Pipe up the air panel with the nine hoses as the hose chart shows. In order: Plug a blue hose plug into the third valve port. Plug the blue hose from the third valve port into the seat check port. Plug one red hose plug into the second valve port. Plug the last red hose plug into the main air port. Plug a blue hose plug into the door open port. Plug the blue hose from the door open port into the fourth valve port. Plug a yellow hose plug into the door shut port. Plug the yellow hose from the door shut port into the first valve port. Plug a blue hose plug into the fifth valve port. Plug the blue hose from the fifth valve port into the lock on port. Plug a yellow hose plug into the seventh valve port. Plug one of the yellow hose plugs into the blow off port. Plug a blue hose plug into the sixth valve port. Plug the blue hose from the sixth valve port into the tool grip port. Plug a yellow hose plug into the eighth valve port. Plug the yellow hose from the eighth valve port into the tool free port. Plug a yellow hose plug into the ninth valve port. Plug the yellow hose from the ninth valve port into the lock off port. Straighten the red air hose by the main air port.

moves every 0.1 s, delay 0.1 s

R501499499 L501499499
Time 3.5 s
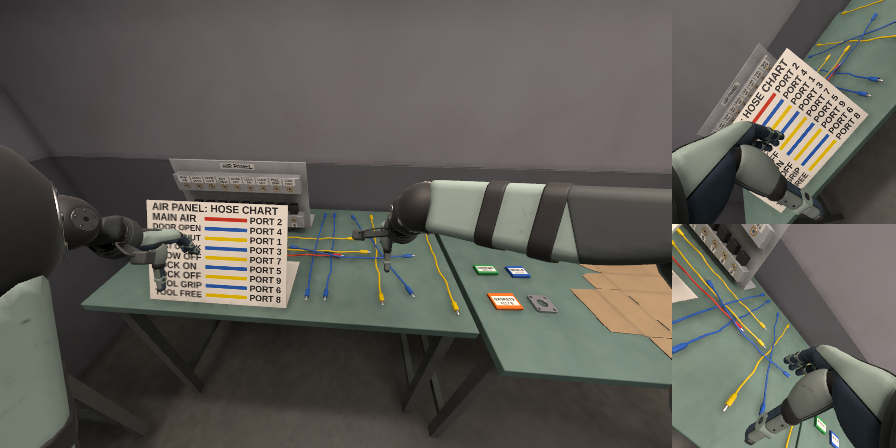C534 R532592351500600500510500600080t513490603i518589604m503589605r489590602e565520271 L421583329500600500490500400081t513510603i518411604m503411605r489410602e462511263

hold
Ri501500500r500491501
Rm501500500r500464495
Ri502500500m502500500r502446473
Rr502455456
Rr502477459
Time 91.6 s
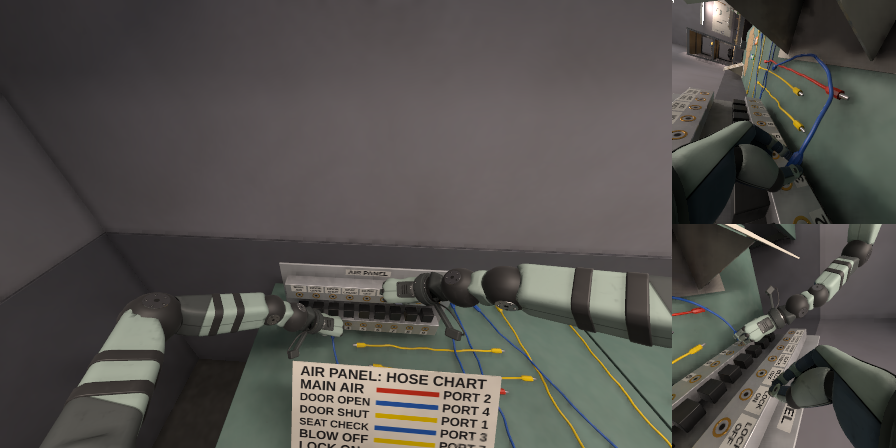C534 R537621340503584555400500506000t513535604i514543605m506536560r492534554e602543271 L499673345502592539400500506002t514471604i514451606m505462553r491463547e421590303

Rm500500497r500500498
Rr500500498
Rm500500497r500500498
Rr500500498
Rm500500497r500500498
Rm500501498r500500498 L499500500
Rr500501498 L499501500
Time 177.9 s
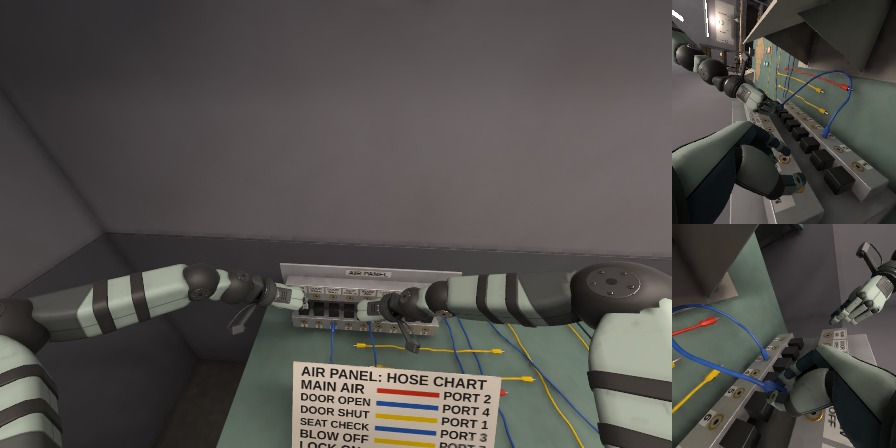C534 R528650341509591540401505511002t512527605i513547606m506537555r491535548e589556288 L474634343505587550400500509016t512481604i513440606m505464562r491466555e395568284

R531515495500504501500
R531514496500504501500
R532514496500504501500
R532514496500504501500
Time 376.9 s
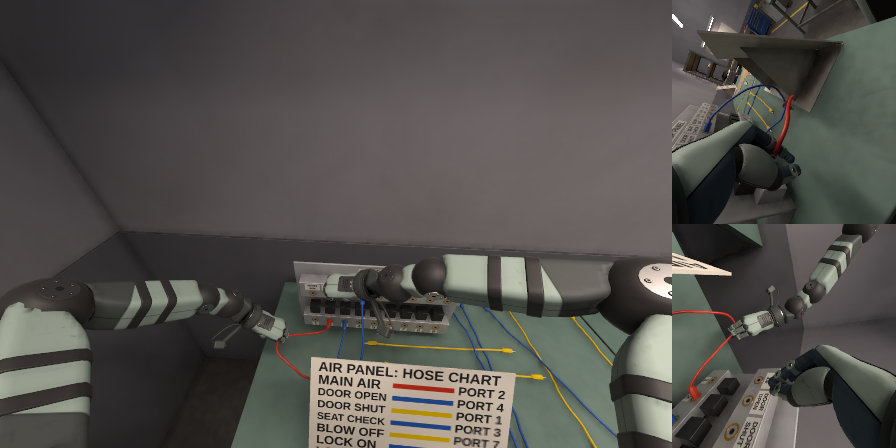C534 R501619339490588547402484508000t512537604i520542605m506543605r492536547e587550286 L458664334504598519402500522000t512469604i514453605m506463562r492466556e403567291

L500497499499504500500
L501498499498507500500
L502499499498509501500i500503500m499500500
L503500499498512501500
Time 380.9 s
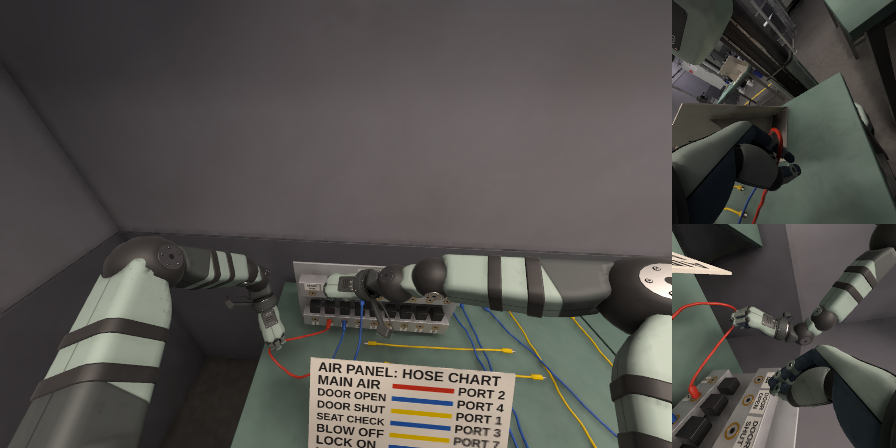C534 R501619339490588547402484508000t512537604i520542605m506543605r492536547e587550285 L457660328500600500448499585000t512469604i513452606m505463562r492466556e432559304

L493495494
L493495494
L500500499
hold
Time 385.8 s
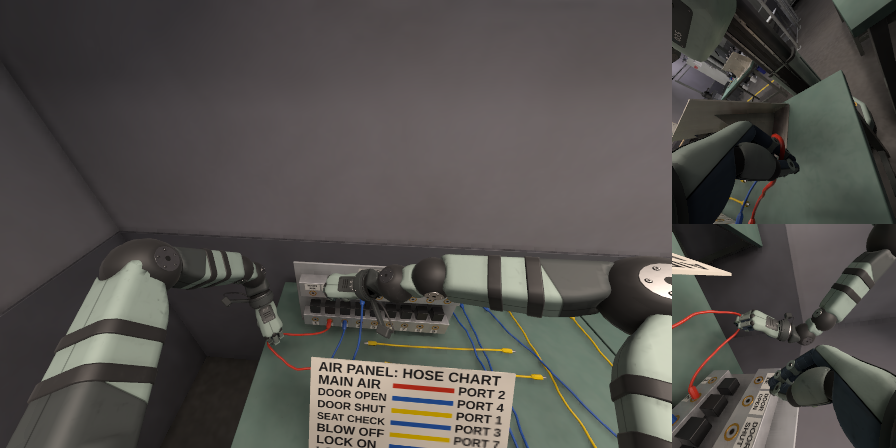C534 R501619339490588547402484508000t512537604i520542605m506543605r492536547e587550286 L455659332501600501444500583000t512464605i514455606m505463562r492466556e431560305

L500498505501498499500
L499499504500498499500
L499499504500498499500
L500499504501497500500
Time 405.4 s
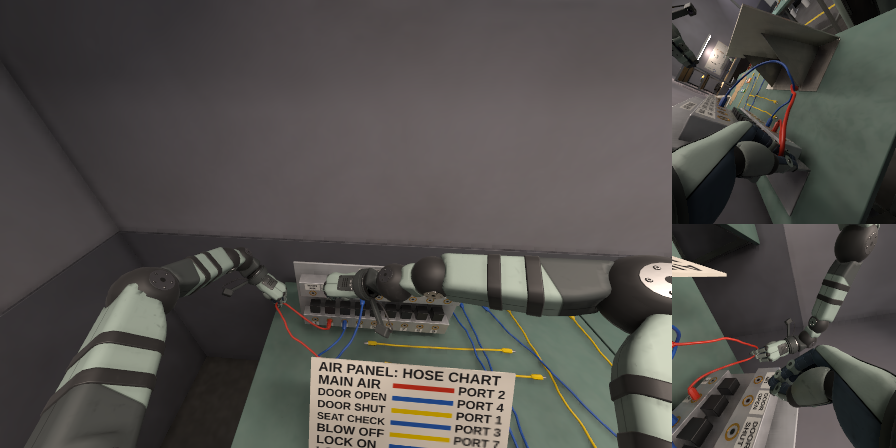C534 R501618339490588546402483511000t512537604i520543605m505544605r492536548e587550286 L454659360504600508406500535000t511462605i513454606m505462555r492464548e424575305

R497500499494510502500t500483501m500514501r500498506
R496500500493511503500i499511500r500499505
R496500500493512503500
R496501500493512503500
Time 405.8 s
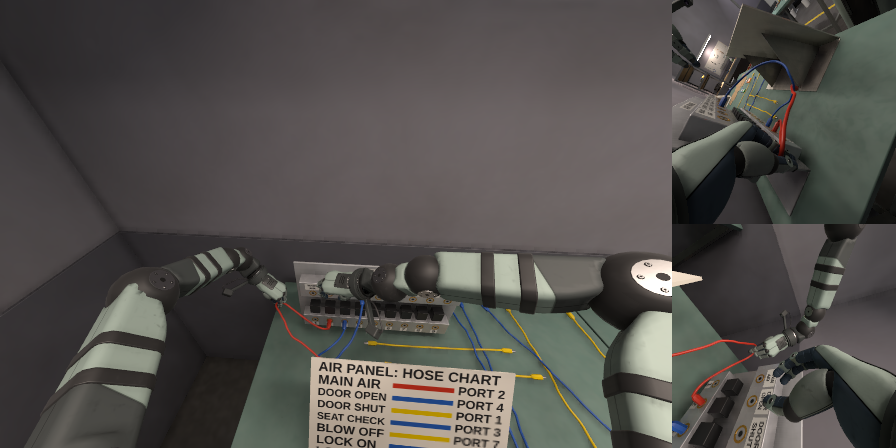C534 R500619339493592539405482527025t512521604i520558605m506559605r492534554e585549287 L454659360504600509406500535000t511462605i513454606m505462555r492464548e424575305

R496501500493512503500t500499500
R496502499493512503500
R496503499493511503500
R496503499493511503500
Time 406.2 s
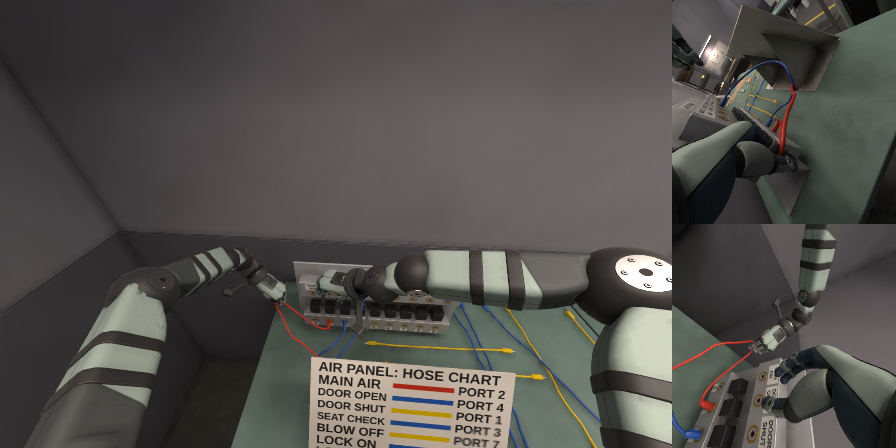C534 R498620339495595530413482545027t513519604i520559605m506559605r492534555e581548288 L454659360504600508406500535000t511462605i513454606m505462555r492464548e424575305

R496503500493512503500
R496503500493512503500
R496504499493512503500
R496504499493512503500
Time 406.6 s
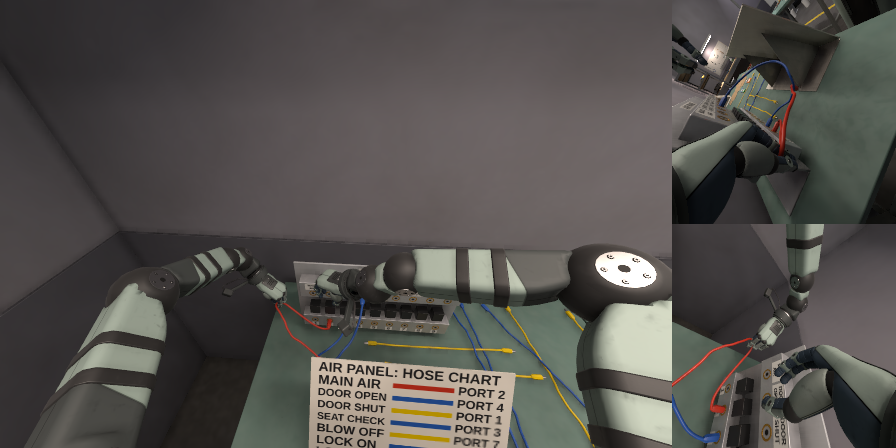C534 R496622339495598519424484563027t513519604i520559605m506559605r492534555e577549290 L454659360504600508406500535000t511462605i513454606m505462555r492464548e424575305

R496504499493511503500e492506505
R496504499493511503500
R496505499493512503500
R496505499493512503500
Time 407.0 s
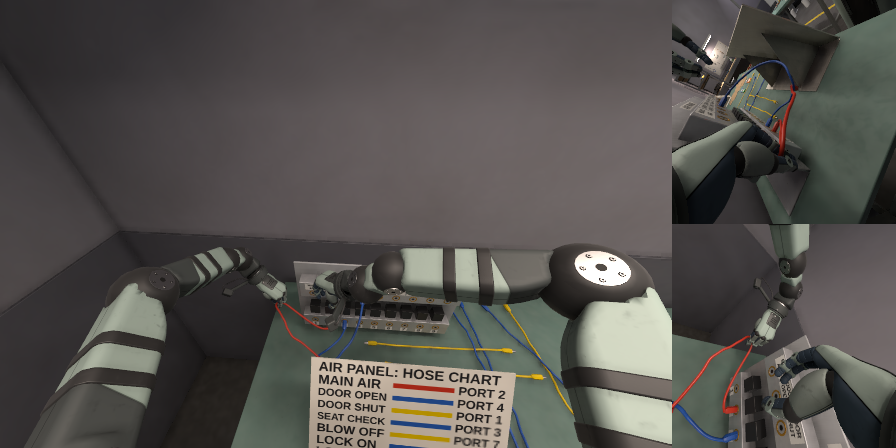C534 R494624339493599509437488576027t513519604i520559605m506559605r492534555e573550291 L454659360504600508406500535000t511462605i513454606m505462555r492464548e424575305

R496505499493512503500
R496506498493511503500
R496506499493511503500
R496506499493512503500
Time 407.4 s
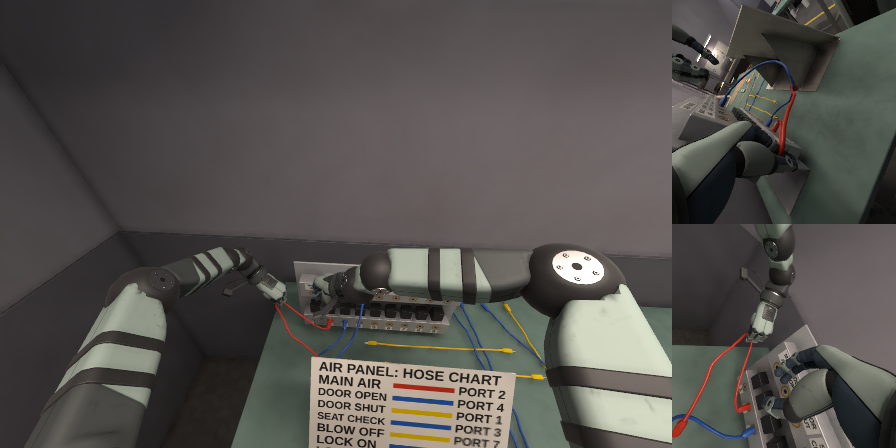C534 R493626339490599501449494586027t513519604i520559605m506559605r492534555e570551293 L454659360504600508406500535000t511462605i513454606m505462555r492464548e424575305

R496507499493512503500
R496507498493512503500
R496507498493511503500
R496507498493511503500
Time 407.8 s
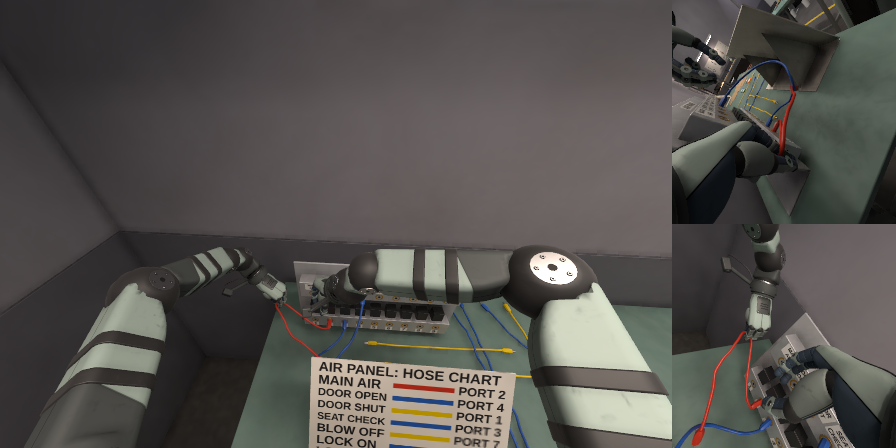C534 R491629339485599493465502594027t513519604i520559605m506559605r492534555e565553294 L454659360504600508406500535000t511462605i513454606m505462555r492464548e424575305

R496508499492512503500
R496508498493512503500
R496509498493512503500
R497510498493511503500e493514505
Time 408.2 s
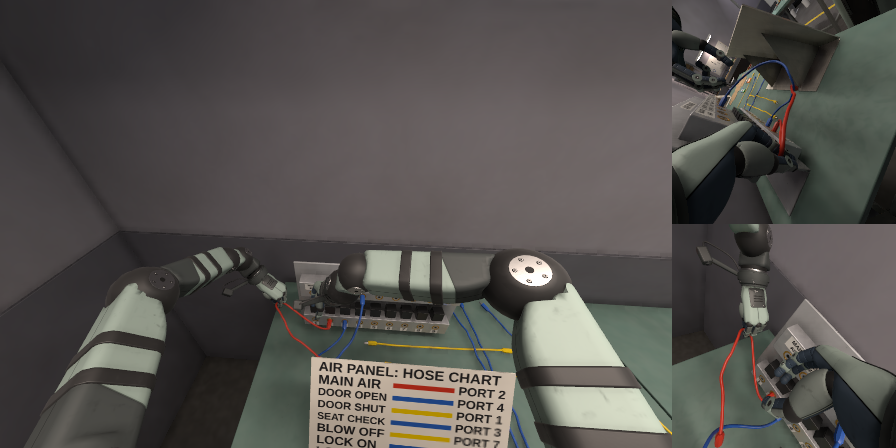C534 R488633338478596484483512598027t513519604i520559605m506559605r492534555e560557296 L454659360504600508406500535000t511462605i513454606m505462555r492464548e424575305

R497512497493512503500
R497515497493512503500
R496517497493511503500
R496519496493511503500
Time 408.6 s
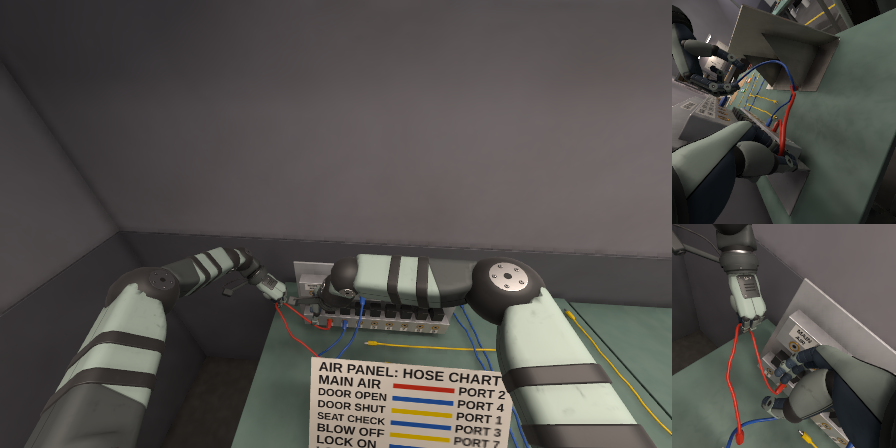C534 R486640337471593478499522597027t513519604i520559605m506559605r492534555e557563298 L454659360504600508406500535000t511462605i513454606m505462555r492464548e424575305

R496520496493512503500
R496521495493512503500
R495522494493512503500
R494523494493511503500
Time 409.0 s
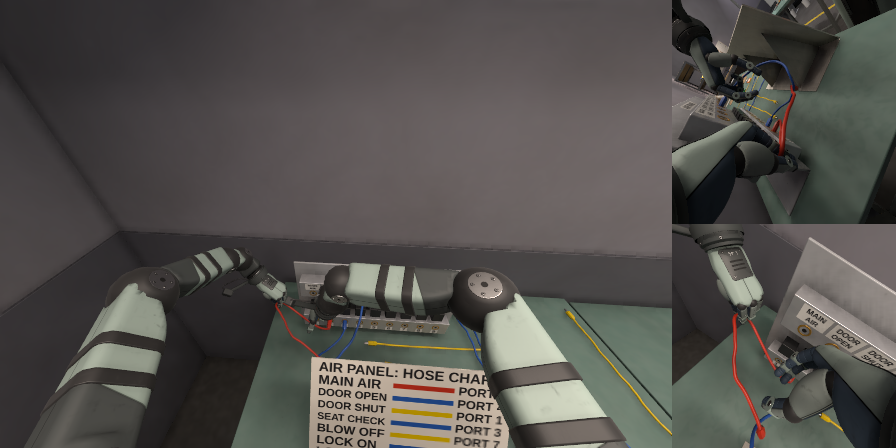C534 R484649336463589474515533593027t513519604i520559605m506559605r492534555e554569299 L454659360504600508406500535000t511462605i513454606m505462555r492464548e424575305

R493524493494510503500
R492525493495509502500
R490525492497505501500
R489523492
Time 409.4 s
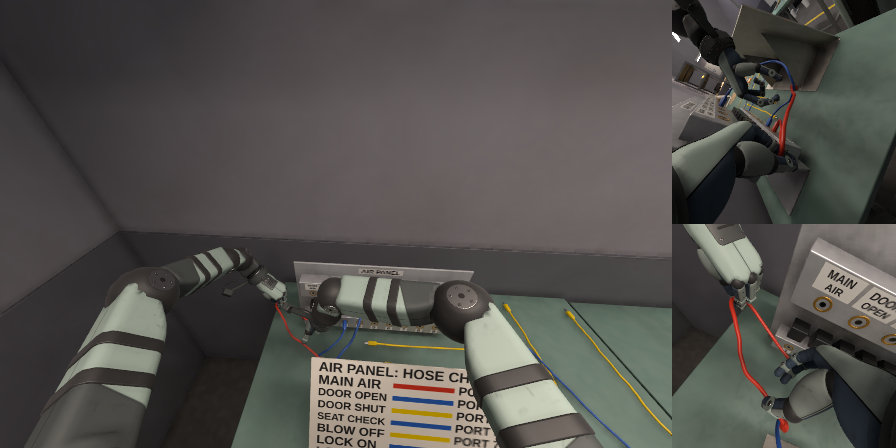C534 R480660333457586472525541588027t513519604i520559605m506559605r492534555e549577299 L454659360504600508406500535000t511462605i513454606m505462555r492464548e424575305

R490519493
R493513494
R497507496
hold
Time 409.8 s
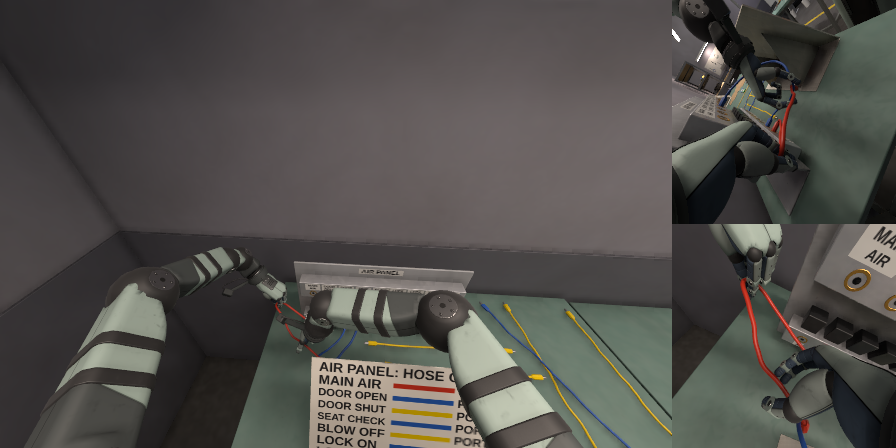C534 R477666331457586472524541588027t513519604i520559605m506559605r492534555e546581298 L454659360504600508406500535000t511462605i513454606m505462555r492464548e424575305

hold
hold
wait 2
R501501499
hold
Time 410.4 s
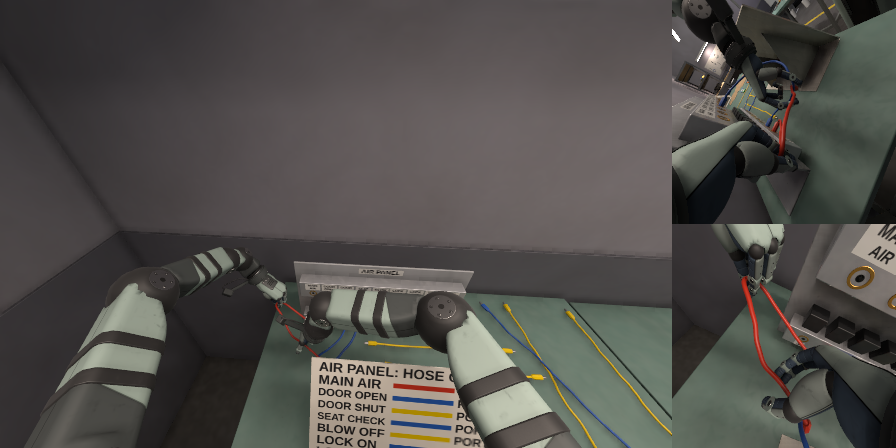C534 R477666331457586472524541588027t513519604i520559605m506559605r492534555e545582298 L454659360504600508406500535000t511462605i513454606m505462555r492464548e424575305

hold
R500499499
hold
Rt500502500i500499500m500498500
R500500498t500505500i500496500m500495500
Rm500495500
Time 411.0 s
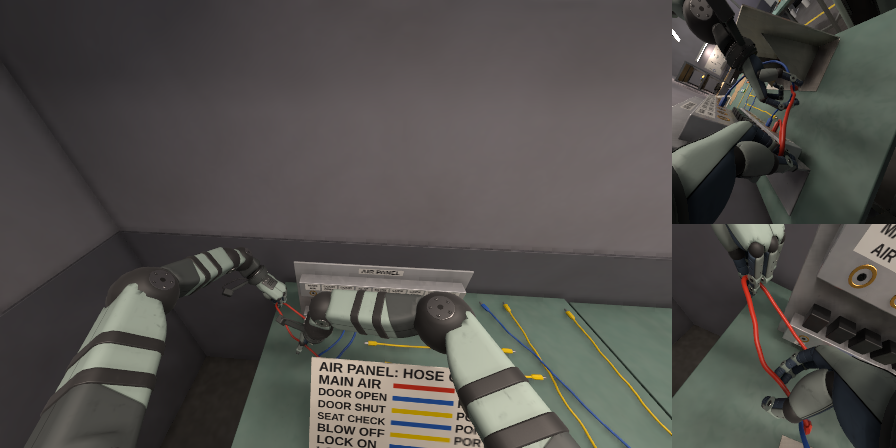C534 R476666331457586472524541588027t513520604i520559605m506559605r492534555e545582298 L454659360504600508406500535000t511462605i513454606m505462555r492464548e424575305

Rt500505500i500496500m500495500
R501500499t500504500i500496500m500494500
Rt500504500i500496500m500495500
Rt500504500i500496500m500494500
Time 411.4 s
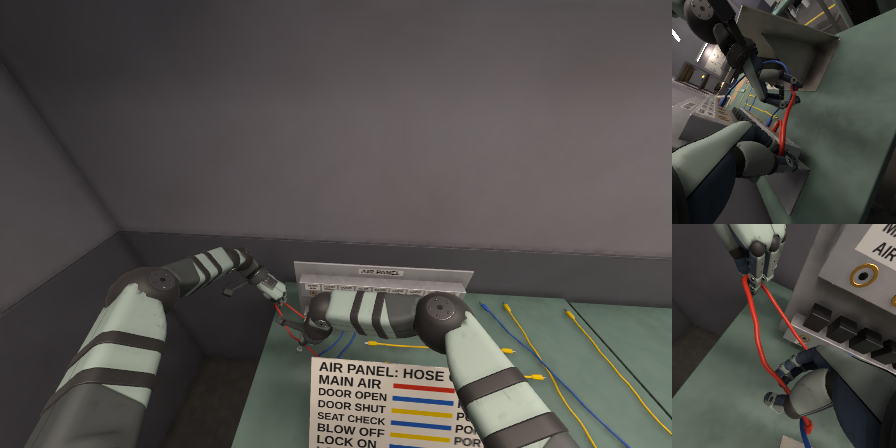C534 R476667331457586472524541588016t513525604i520555605m506553606r492534555e545582298 L454659360504600508406500535000t511462605i513454606m505462555r492464548e424575305

Rt500504500i500495500m500494500
Rt500504500i500495500m500494500
Rt500504500i500495500m500494500
Rt500505500i500495500
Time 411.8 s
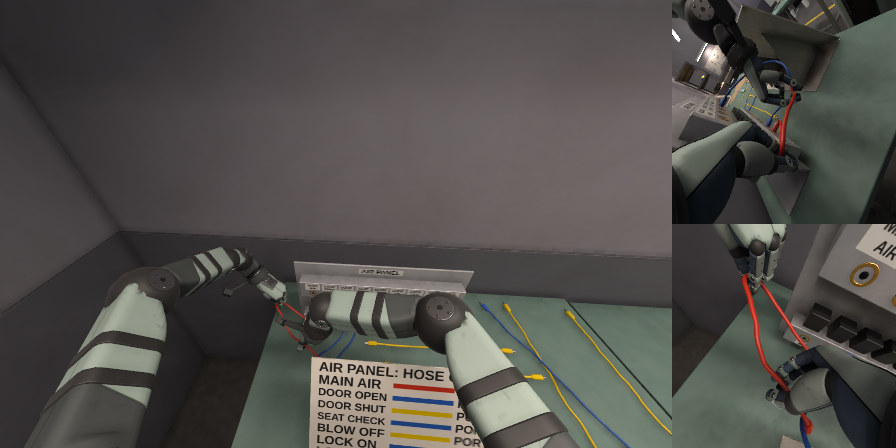C534 R476667331457586472524541588005t513530605i520549605m506546606r492534555e545582298 L454659360504600508406500535000t511462605i513454606m505462555r492464548e424575305

Rt500505500i500495500
Rt500505500i500495500
Rt500504499i500498500m499498499
Rt500506498i499497499m499497498r500500498
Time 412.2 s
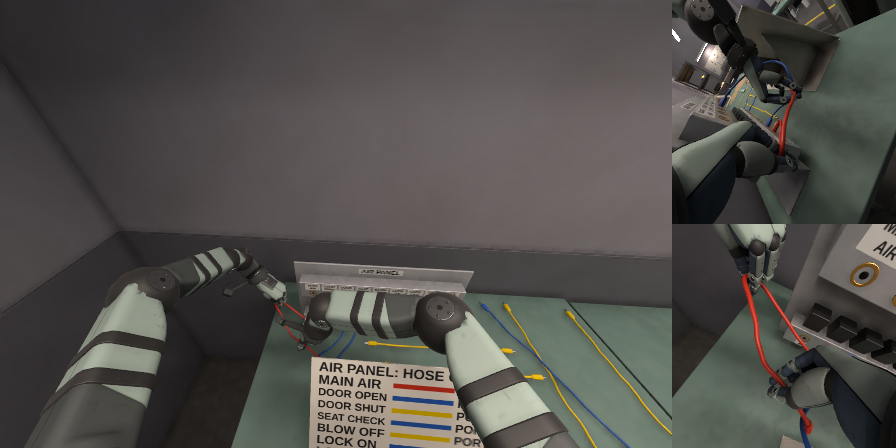C534 R476667331457586472524541588000t513534605i520544606m506542606r492534555e545582298 L454659360504600508406500535000t511462605i513454606m505462555r492464548e424575305

Rt500507498i499497499m499493498
Rt500506498r500500497
hold
Rr500500498
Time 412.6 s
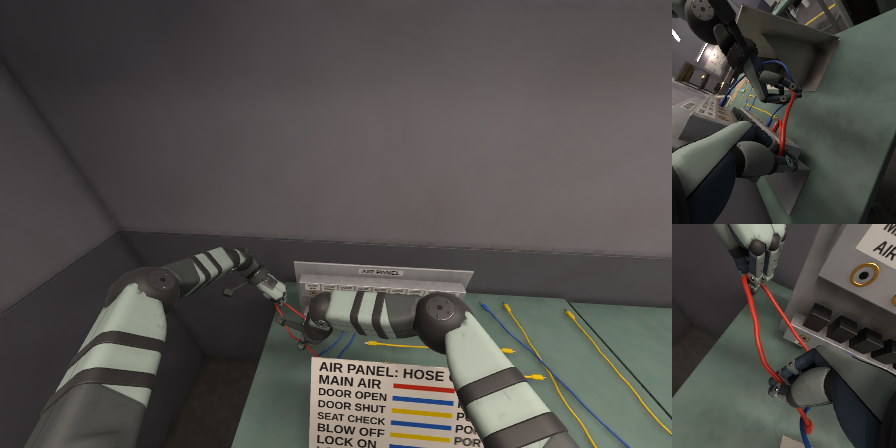C534 R476667331457586472524541588000t513535605i520543606m505540606r492534553e545582298 L454659360504600508406500535000t511462605i513454606m505462555r492464548e424575305

Ri499497499r500500498
Lt502490497
Rr500501498 L501498498t502498499i501504498m500500501r500501501
L502498498t501514501i500491500m500501504r500501504
L502498497t501522500i499482499m500502505r500501505
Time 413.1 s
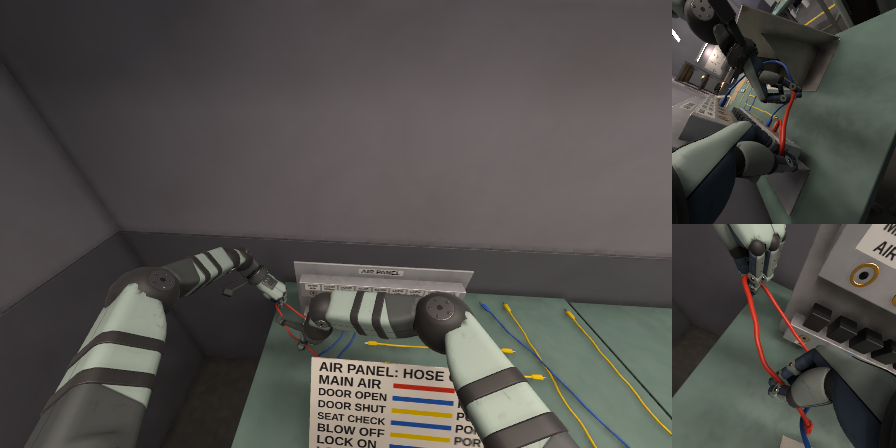C534 R476667331457586472524541588000t513535605i519543606m505539606r492534550e545582298 L454659360504600508406500535000t512462605i513454606m505462555r492464548e424575305

L504498496t501520499i499481499m500501506r500501505
L504499495t500517499i499484498r500501504
L505499495t500509499i500493499m500499503
L505499495i500499500
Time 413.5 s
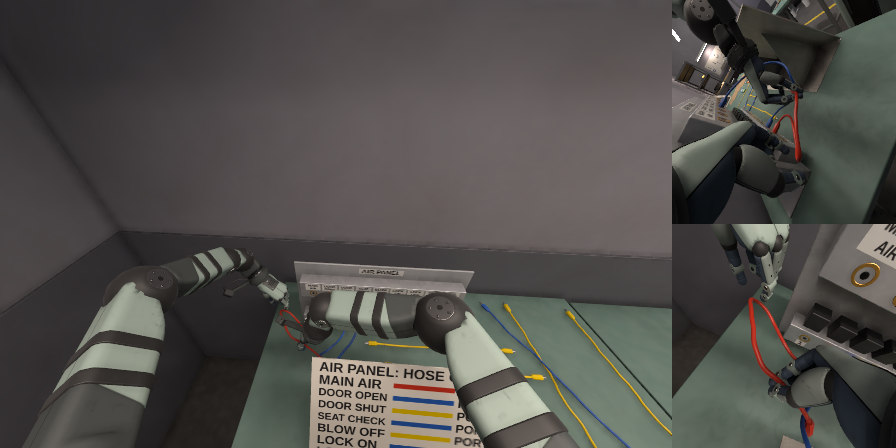C534 R476667331457586472524541588000t513535605i519543606m505539606r492535550e545582298 L455659359504600509406500535020t513482605i513435605m505464561r492466554e424574304

L504499496
Rt500507498 L503499496i500502501
L503499496
hold
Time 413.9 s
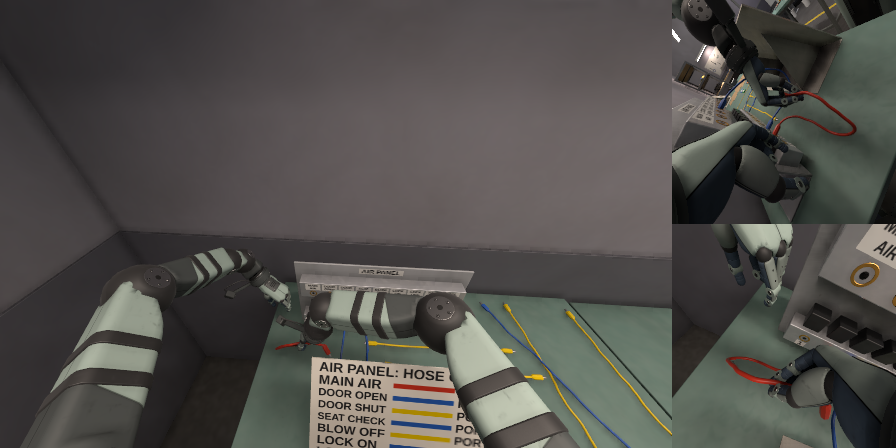C534 R476667331457586472524541588000t513535605i519542606m505539606r492535550e545582298 L456659358504600509406500535026t513487604i513434605m505463562r492466555e424573304

hold
Ri500497499
hold
hold
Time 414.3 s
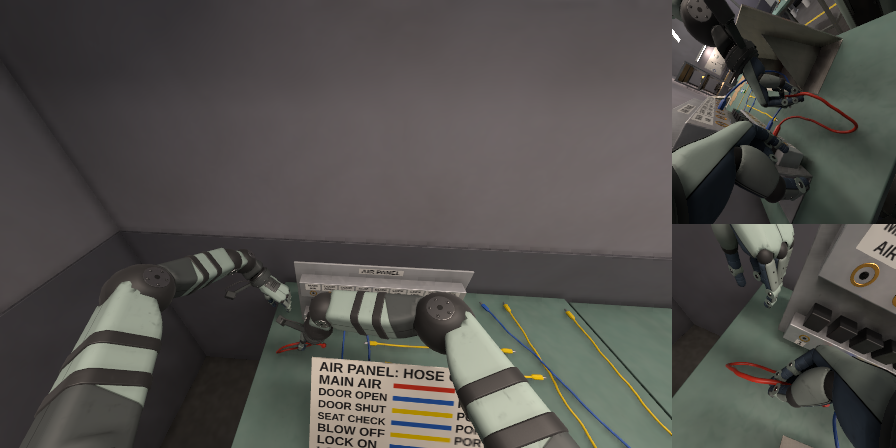C534 R476667331457586472524541588000t513535605i520542606m505539606r492535550e545582298 L457659358504600509406501535026t513487604i513434606m505463562r492466555e424573304

hold
hold
L502501498
hold
